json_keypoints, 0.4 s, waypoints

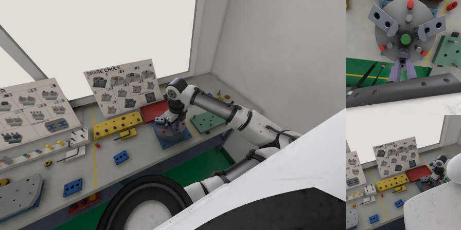R 549 -200 976, 0 0 -100, 36 -93 0, 15. Base. Head -26 49. Camera 240 -34 1453, 60 -29 -75, -44 -90 0
{"arm": {"points": [549.1, -199.8, 1095.9, 543.0, -183.2, 976.0, 555.5, -216.0, 975.9]}, "base": [0.0, 0.0, 0.000], "head": [-0.450, 0.849]}

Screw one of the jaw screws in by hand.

{"arm": {"points": [548.4, -197.6, 1094.9, 548.0, -187.6, 974.9, 549.3, -207.5, 974.9]}, "base": [0.0, 0.1, 0.000]}
